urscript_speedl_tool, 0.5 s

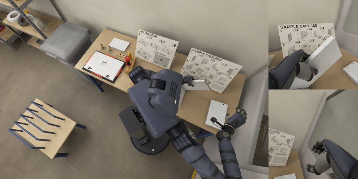R 554 968 226, 36 74 56, 69 -62 37, 49, tips 15 15 124, 21 79 125, 4 79 125, -12 80 121, -28 81 109. L 394 1138 525, 56 78 -26, -53 10 -84, 9, tips 17 -33 124, 22 -58 125, 4 -56 125, -13 -54 121, -28 -54 110. Base. Camera 1282, -10 91 40, 99 11 0

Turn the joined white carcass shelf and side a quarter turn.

speedl(in_tool([0.000, 0.000, 0.000, 0.00, 0.00, 0.00]), a=5) # right
rq_move(124) # right
set_thumb([0.000, 0.000, 0.000]) # right
set_index([0.000, 0.000, 0.000]) # right
set_middle([0.000, 0.000, 0.000]) # right
set_ring([0.000, 0.000, 0.000]) # right
set_little([0.000, 0.000, 0.000]) # right
speedl(in_tool([-0.075, 0.009, -0.080, 0.11, 0.71, 0.00]), a=5) # left
rq_move(255) # left
set_thumb([0.000, 0.000, 0.000]) # left
set_index([0.000, 0.000, 0.000]) # left
set_middle([0.000, 0.000, 0.000]) # left
set_ring([0.000, 0.000, 0.000]) # left
set_little([0.000, 0.000, 0.000]) # left
set_base([0.000, 0.000, 0.000])
